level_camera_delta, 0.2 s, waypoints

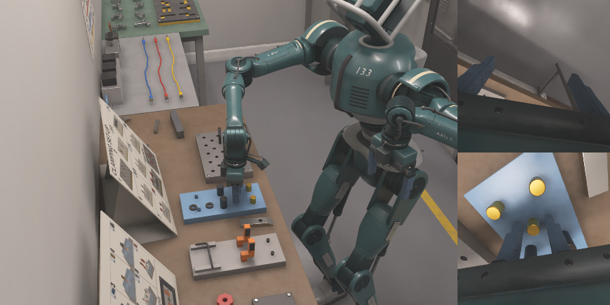R -11 1070 1278, 0 100 0, -10 0 -100, 34. L 378 882 1089, 0 100 0, 48 0 -87, 110. Base. Camera 1108, -2 58 81, 100 3 0

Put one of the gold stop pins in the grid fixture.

R500500500500500500475 B500500500
